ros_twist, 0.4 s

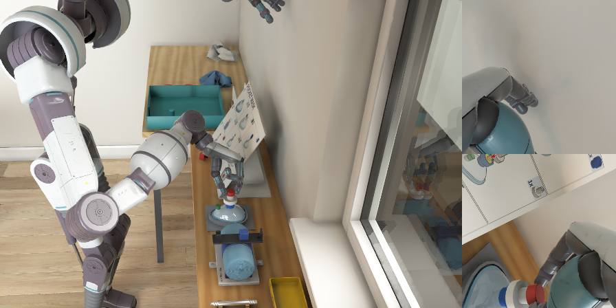R 556 -101 119, 23 -48 -85, 92 39 3, 10, tips 19 36 153, 23 78 155, 9 55 80. L 623 168 637, 82 -6 -57, -11 -99 -4, 119, tips 21 13 152, 30 -130 154, 6 -130 154. Camera 773 -1442 1131, -14 83 -54, 98 19 4

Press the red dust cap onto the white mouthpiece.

right_twist: {linear: {x: 0.000, y: -0.001, z: -0.012}, angular: {x: 0.00, y: 0.00, z: 0.00}}
right_gripper: {position: 0.000}
right_thumb: {thumb_x: 0.003, thumb_y: 0.009, thumb_z: -0.004}
right_index: {index_x: 0.001, index_y: -0.007, index_z: -0.005}
right_middle: {middle_x: 0.000, middle_y: 0.000, middle_z: 0.000}
left_twist: {linear: {x: 0.000, y: 0.000, z: 0.000}, angular: {x: 0.00, y: 0.00, z: 0.00}}
left_gripper: {position: 0.119}
left_thumb: {thumb_x: 0.000, thumb_y: 0.000, thumb_z: 0.000}
left_index: {index_x: 0.000, index_y: 0.000, index_z: 0.000}
left_middle: {middle_x: 0.000, middle_y: 0.000, middle_z: 0.000}
